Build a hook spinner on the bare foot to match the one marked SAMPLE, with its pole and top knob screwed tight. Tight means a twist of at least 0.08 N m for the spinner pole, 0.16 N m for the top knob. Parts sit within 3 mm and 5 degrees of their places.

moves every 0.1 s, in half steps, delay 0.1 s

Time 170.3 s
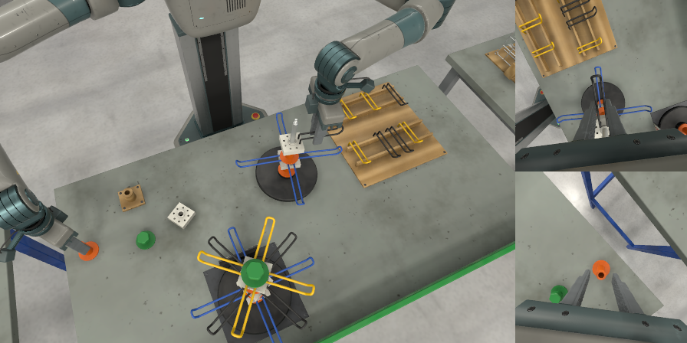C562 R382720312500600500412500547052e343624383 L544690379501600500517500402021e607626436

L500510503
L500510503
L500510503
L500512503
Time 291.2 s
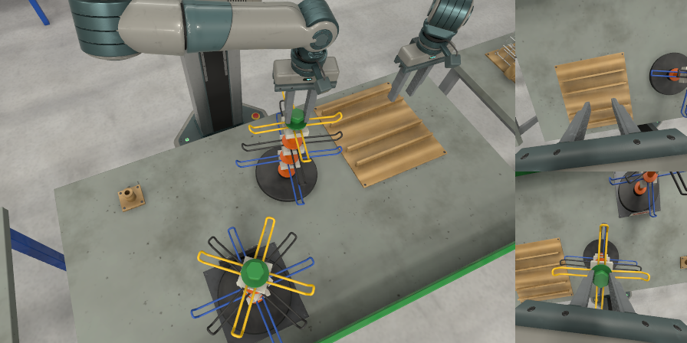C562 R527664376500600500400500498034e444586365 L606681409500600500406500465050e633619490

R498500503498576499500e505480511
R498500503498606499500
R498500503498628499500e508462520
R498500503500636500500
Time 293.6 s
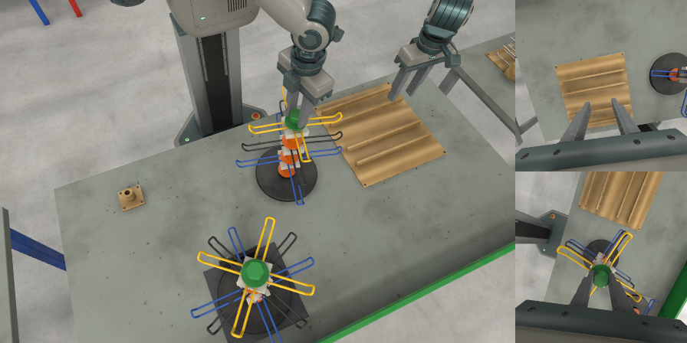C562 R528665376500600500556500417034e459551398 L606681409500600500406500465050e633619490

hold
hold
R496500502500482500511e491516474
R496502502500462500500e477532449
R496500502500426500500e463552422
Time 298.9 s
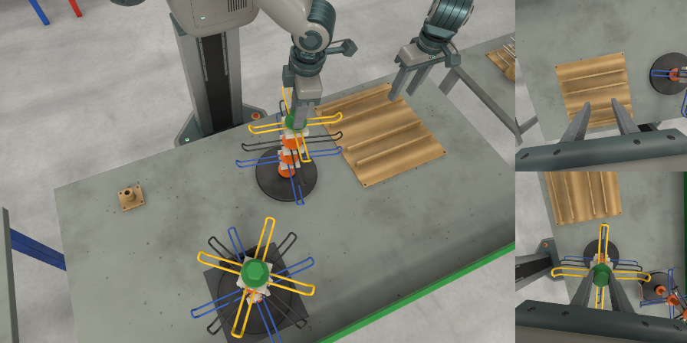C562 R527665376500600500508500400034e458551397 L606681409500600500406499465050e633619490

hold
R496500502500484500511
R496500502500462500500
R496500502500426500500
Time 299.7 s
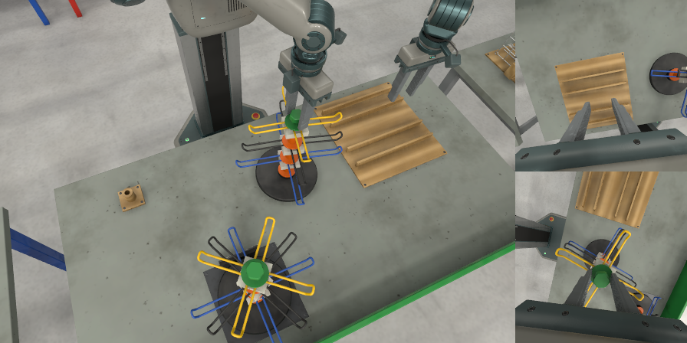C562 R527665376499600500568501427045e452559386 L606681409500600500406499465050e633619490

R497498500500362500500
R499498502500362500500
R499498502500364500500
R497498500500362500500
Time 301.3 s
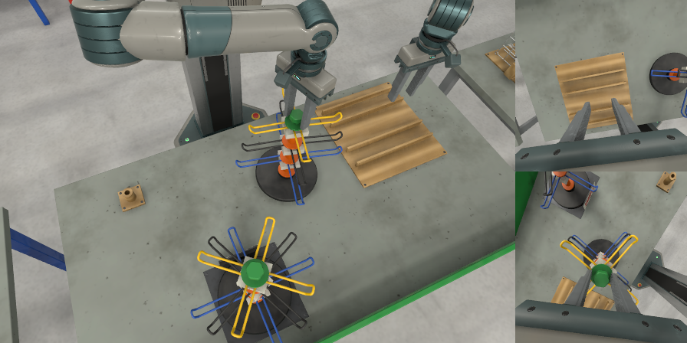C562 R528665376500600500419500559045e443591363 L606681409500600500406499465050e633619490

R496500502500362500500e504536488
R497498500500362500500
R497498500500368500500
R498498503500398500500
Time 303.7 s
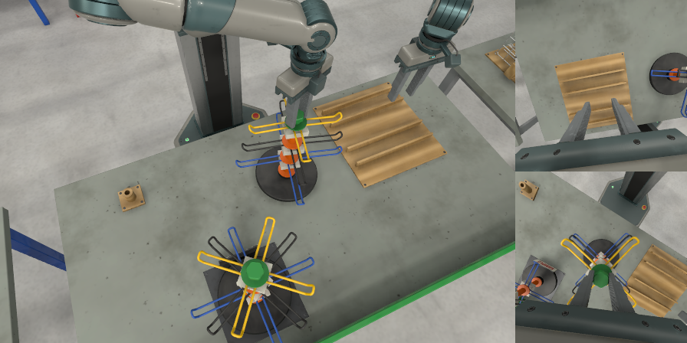C562 R527665376500600500584500554033e446572373 L606681409500600500406500465050e633619490

R497500500500638500500e522456538
R497500500500638500500
R499500502500638500500
R498500503500638500500
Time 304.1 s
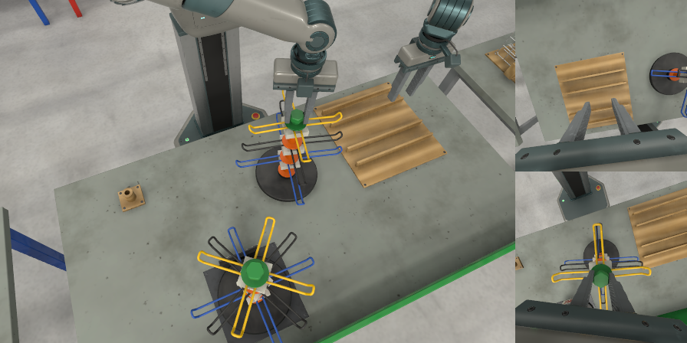C562 R527665376500600500597500474033e449564380 L606681409500600500406500465050e633619490

R496500502500638500500
R497500500500638500500
R499500502500632500500
R497500500500602500500
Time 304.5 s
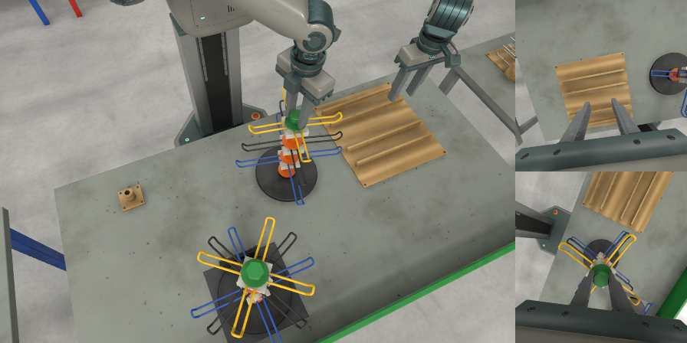C562 R527665376500600500546500411033e454556389 L606681409500600500406500465050e633619490

R497498500500566500500
hold
R497498500500512500500
hold
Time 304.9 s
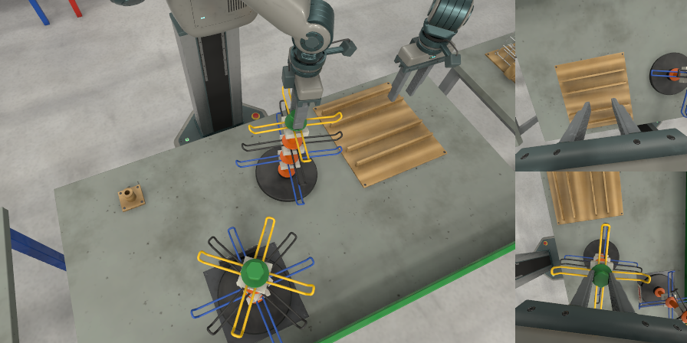C562 R527665376500600500510500400033e455554392 L606681409500600500406499465050e633619490

hold
hold
R496498502499484502511
R496498502500464500500
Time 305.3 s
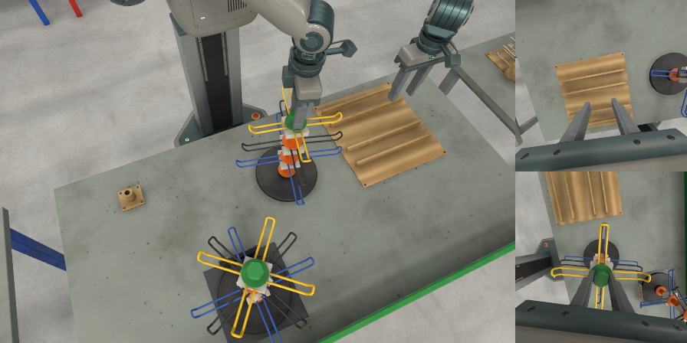C562 R527665376500600500511500401033e455554392 L606681409500600500406499465050e633619490

R496498502500428500500
R497500500500396500500
R497500500500372500500
R497498500500364500500
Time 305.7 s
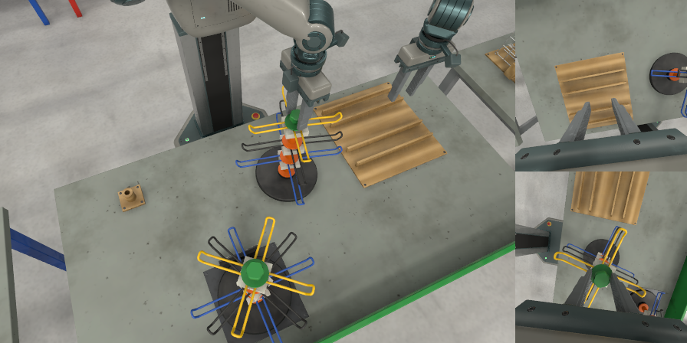C562 R527665376500600500561500421044e452559385 L606681409500600500406499465050e633619490

R497498500500362500500
R499498502498362499500
R499498502500362500500e484550457
R496500502500362500500
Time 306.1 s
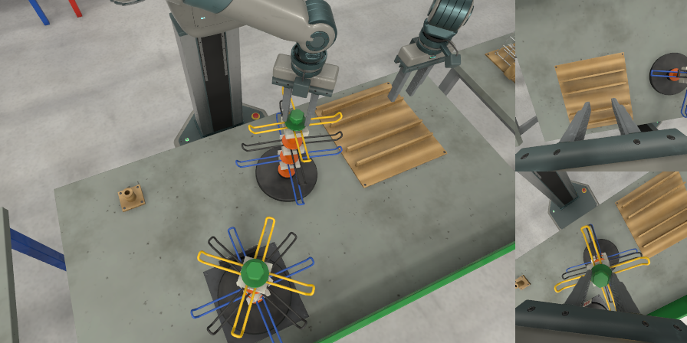C562 R528665376500600500600500492044e448567377 L606681409500600500406499465050e633619490

R497498500500362500500
R497500500500362500500
R497498500501362498500e491550469
R496500502501362498500
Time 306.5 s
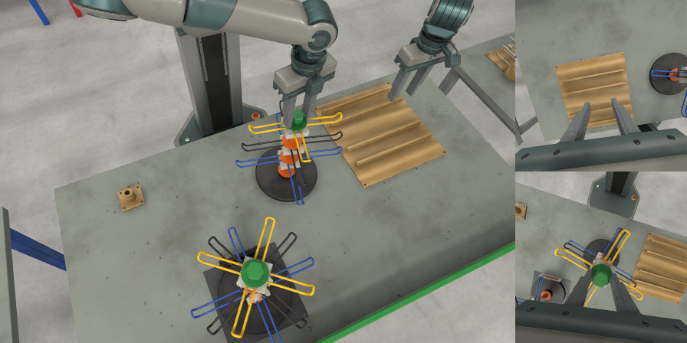C562 R527665376500600500573500568044e445576371 L606681409500600500406499465050e633619490

R496498502500362500500
R496498502500362500500
R499498502500362500500
R499500502500362500500e500542480
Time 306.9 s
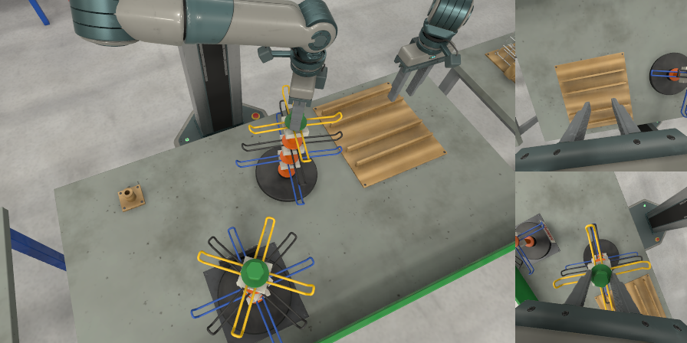C562 R527665376500600500498500600044e444584366 L606681409500600500406499465050e633619490

R497498500500362500500
R496498502500362500500
R496498502500362500500
R497500500500362500500e505540486
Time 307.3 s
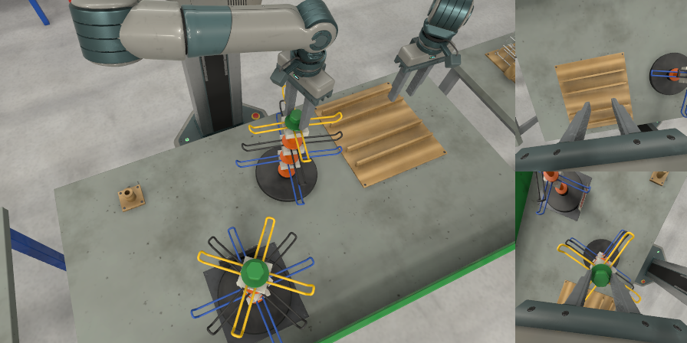C562 R527665376500600500425500566044e443590363 L606681409500600500406499465050e633619490

R497500500500362500500
R497498500500362500500
R498498503500362500500e504532491
R496498502499368502500
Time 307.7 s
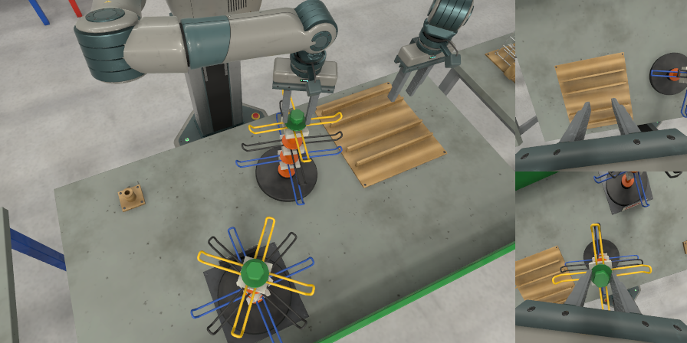C562 R527665376500600500401500489044e443596361 L606681409500600500406499465050e633619490

R497498500500398500500
R497498500500436500494
R497498500500482500500
R496500502500522500494
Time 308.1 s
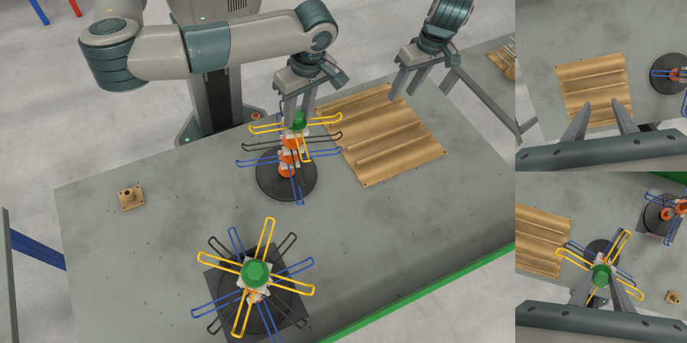C562 R527665376500600500416500446038e443599360 L606681409500600500406499465050e633619490

R496500502500568500500
R498498503500604500494e504476508
R498498503500628500500
R498500503500636500494
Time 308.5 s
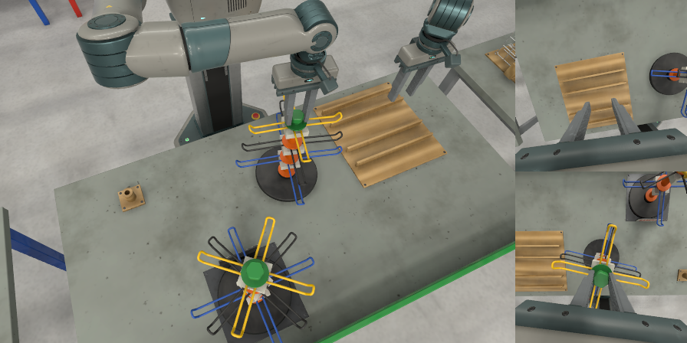C562 R527665376500600500400500495033e443595361 L606681409500600500406500465050e633619490

R498500503500638500500
R499500502500638500500e505468513
R499500502500638500500
R499500502500638500500
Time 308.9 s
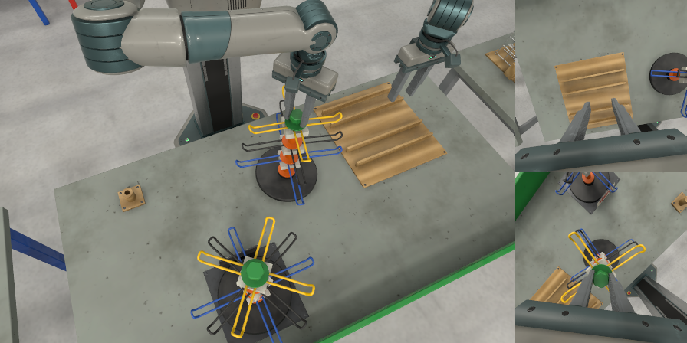C562 R527665376500600500429500571033e443590363 L605681409500600500406500465050e633619490

R499500502500640500500
R499498502500640500500e507464517
R499498502500638500500
R499500502500638500500
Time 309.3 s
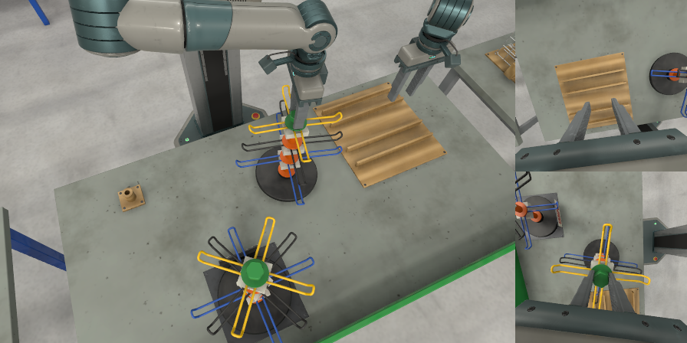C562 R527665376500600500505500600033e444583366 L606681409500600500406500465050e633619490

R499500502500638500500e510458524
R499500502500638500500
R499500502500638500500
R497500500500640500500
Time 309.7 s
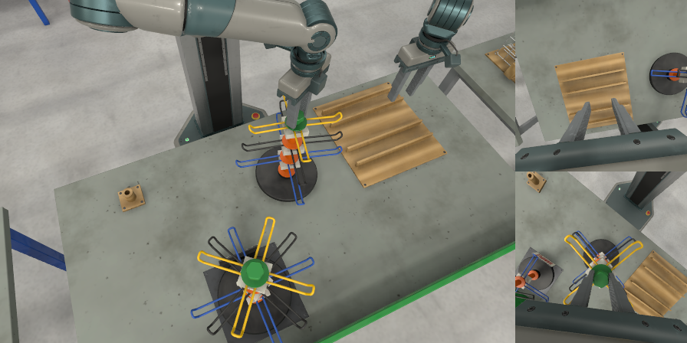C562 R527665376500600500577500564033e445575371 L606681409500600500406500465050e633619490

R497500500500640500500
R497500500500638500500e519454536
R497500500500638500500
R497500500500638500500
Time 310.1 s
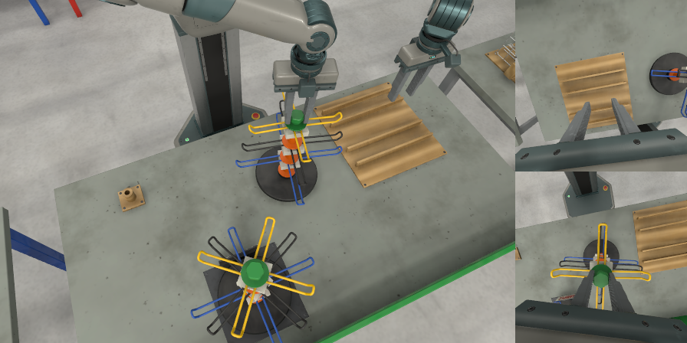C562 R527666376500600500599500486033e448567377 L606681409500600500406499465050e633619490

R497500500498638499500
R497500500498638499500
R497500500500638500500
R497500500500632500500
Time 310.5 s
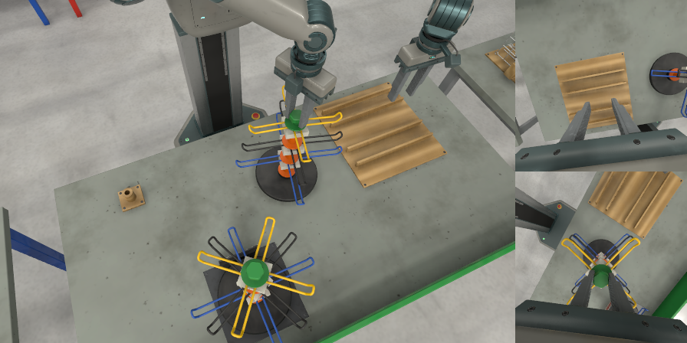C562 R527666376500600500556500417033e452559385 L606681409500600500406500465050e633619490

R497498500500592500500
R497498500500548500500
hold
hold
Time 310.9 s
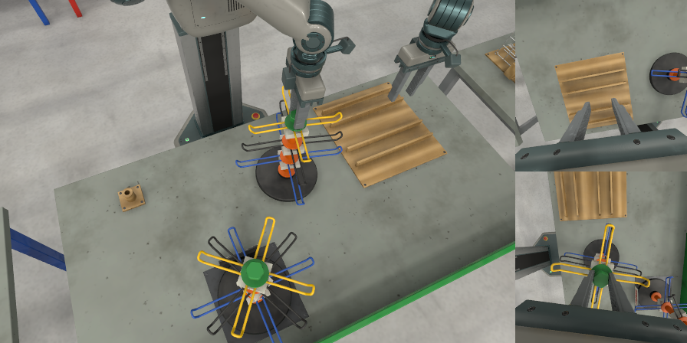C562 R527666376500600500518500402033e454555390 L606681409500600500406499465050e633619490

hold
hold
R496498502500484500512
R496498502500464500500
R496500502500428500500
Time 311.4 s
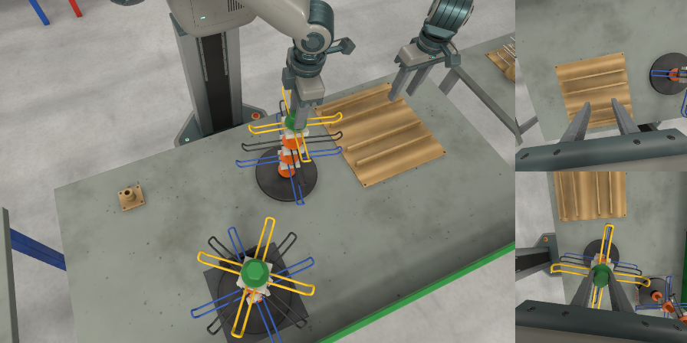C562 R528665376500600500523500403045e454556389 L606681409500600500406499465050e633619490

R497500500498396499500
R497498500498372499500
R497498500500364500500
R497498500500362500500
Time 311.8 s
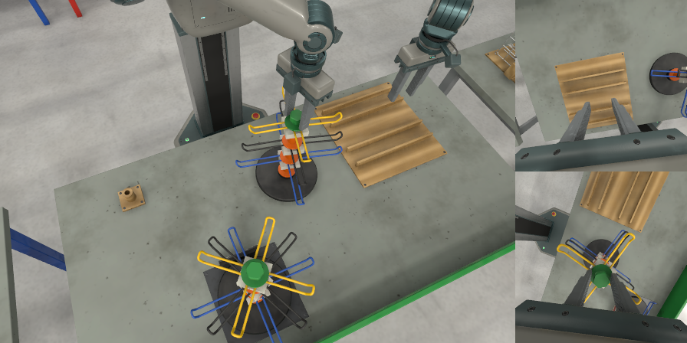C562 R527666376500600500575500434045e449563381 L606681409500600500406499465050e633619490

R497498500500362500500
R499498502500362500500e486550461
R497498500500362500500
R497498500500362500500
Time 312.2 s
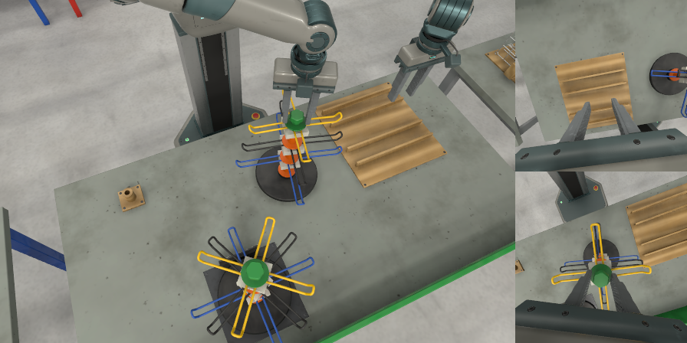C562 R527666376500600500599500512045e446571374 L606681409500600500406500465050e633619490

R497500500500362500500
R497500500500362500500
R496500502500362500500e494546474
R496498502501362498500
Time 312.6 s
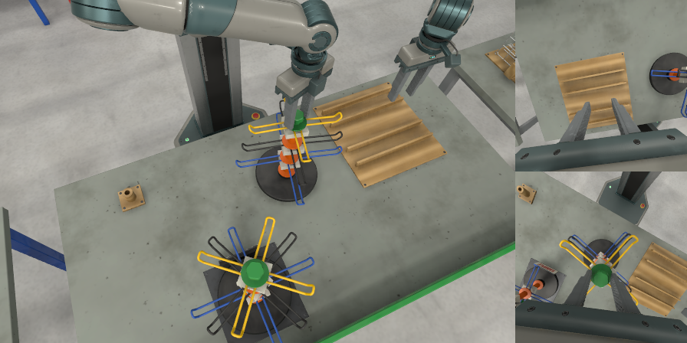C562 R527666376499600500558501581045e445580368 L606681409500600500406499465050e633619490

R498498503501362498500
R498498503500362500500
R497498500500362500500e502540484
R497498500500362500500
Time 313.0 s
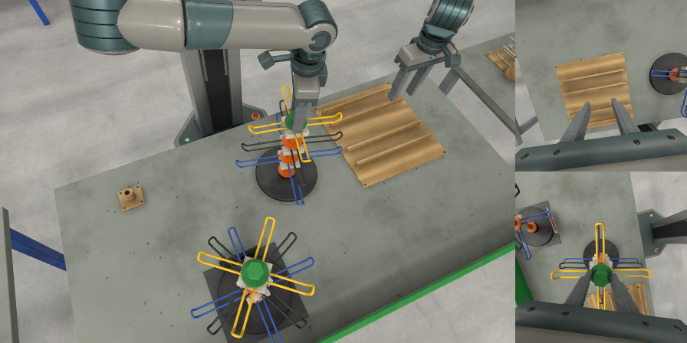C562 R527666376500600500479500598045e444587365 L606681409500600500406499465050e633619490

R497500500500362500500
R497498500500362500500
R496500502500362500500e504536488
R496498502500362500500
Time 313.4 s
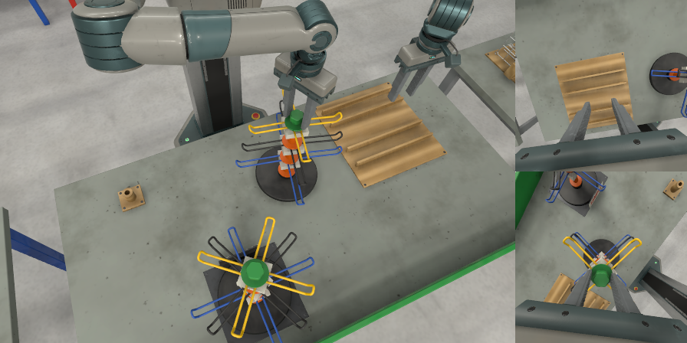C562 R527666376500600500414500550045e443593362 L606681409500600500406499465050e633619490

R498500503500362500500
R499498502500362500500
R497498500500368500500e506530492
R497498500500398500500
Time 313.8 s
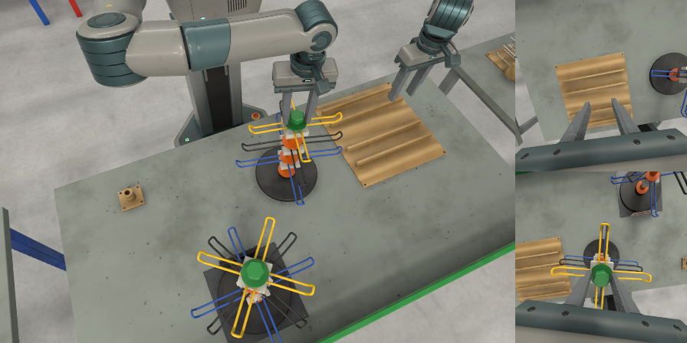C562 R528666376500600500405500470045e443599360 L606681409500600500406499465050e633619490

R496498502500434500500
R496498502499466502500
hold
hold
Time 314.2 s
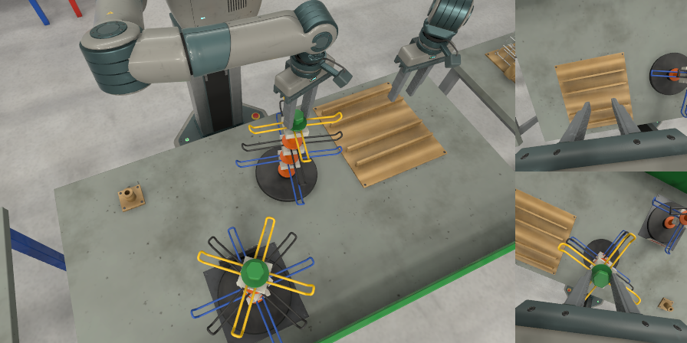C562 R527666376500600500423500436045e444600360 L606681409500600500406500465050e633619490

hold
hold
R497500500500516497494
R497500500500536497500
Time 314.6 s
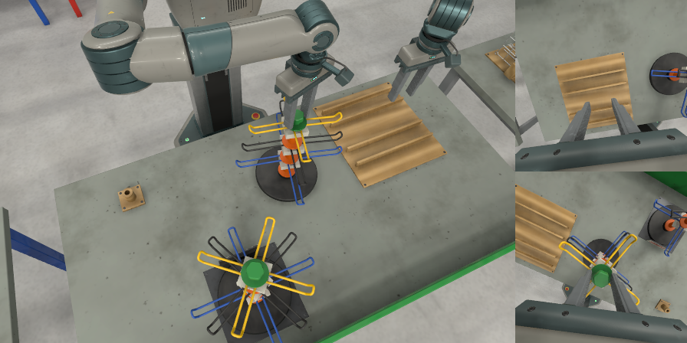C562 R527666376499600500424500435045e444600360 L606681409500600500406499465050e633619490

R497498500500574500500
R496498502500606500494e503478507
R496498502500628500500
R498498503500636500494
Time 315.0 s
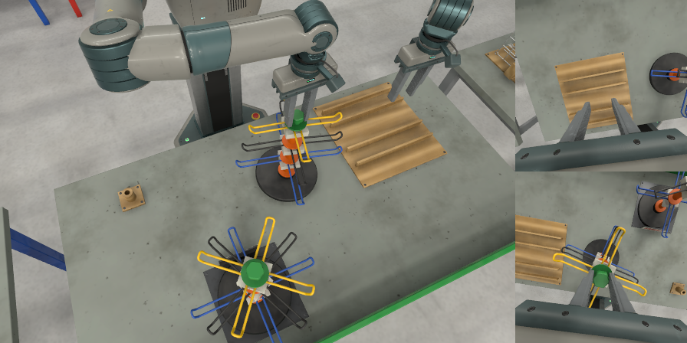C562 R527666376500600500403500477034e443597361 L606681409500600500406500465050e633619490

R498498503500638500500e502470511
R499498502500638500494
R498498503500638500500
R499498502500638500500
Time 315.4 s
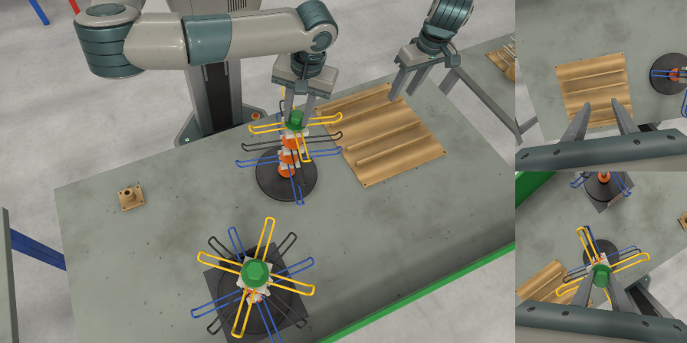C562 R527666376500600500417500556034e444591363 L606681409500600500406500465050e633619490

R499498502498638499500e500464514
R499498502498638499500
R499498502498638499500
R499498502498640499500e506462519
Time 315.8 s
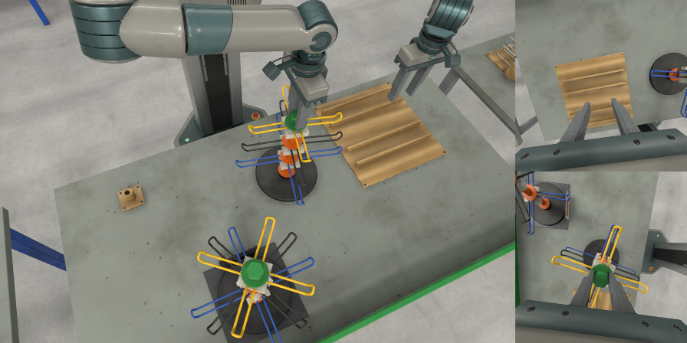C562 R527666376500600500485500599034e444585366 L606681409500600500406500465050e633619490

R499498502498640499500
R499498502498638499500
R497498500498638499500e510456527
R497498500498638499500
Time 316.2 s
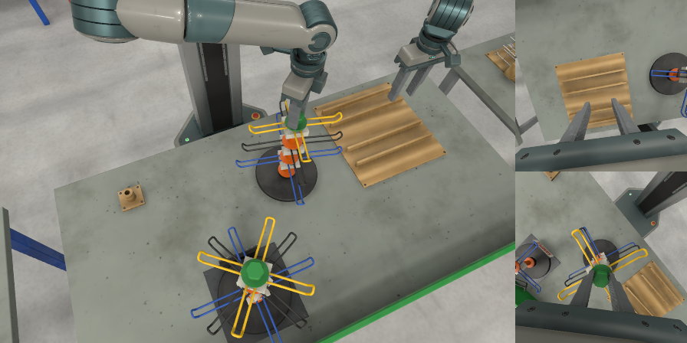C562 R527666376500600500563500577034e445577369 L606681409500600500406500465050e633619490

R497498500500638500500
R497498500500634500500
R497498500500614500500
R497498500500592500500e517468527
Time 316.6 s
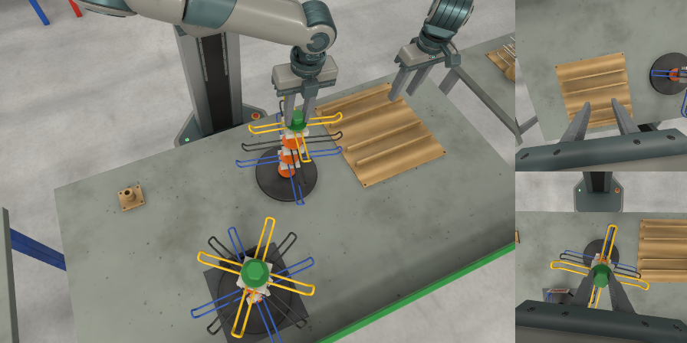C562 R527666376500600500600500507034e447570375 L606681409500600500406499465050e633619490

R497498500500576500500
R497498500500566500500
R497498500500552500500
R497498500500538500500
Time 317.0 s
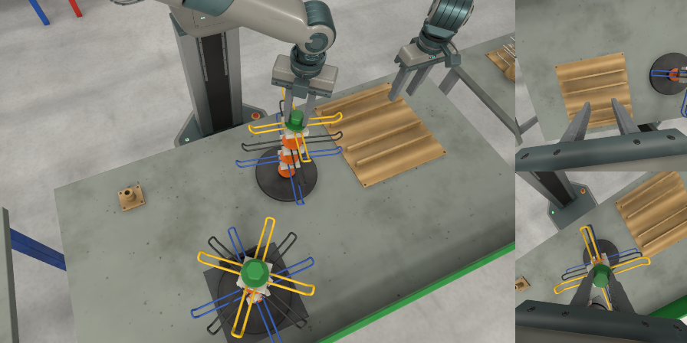C562 R527666376500600500592500462034e448565379 L606681409500600500406499465050e633619490

R497498500500526500500
R497498500500522500500
R497498500500522500500
R497498500500524500500
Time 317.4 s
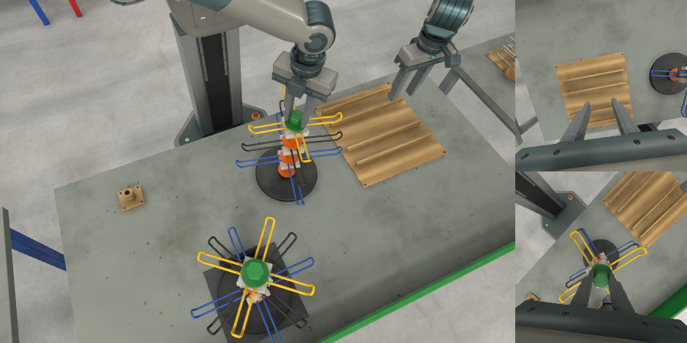C562 R527666376500600500585500447034e449564380 L606681409500600500406500465050e633619490

R497498500500538500500
R497498500500552500500
R496498502499562502500
R496498502500562500500
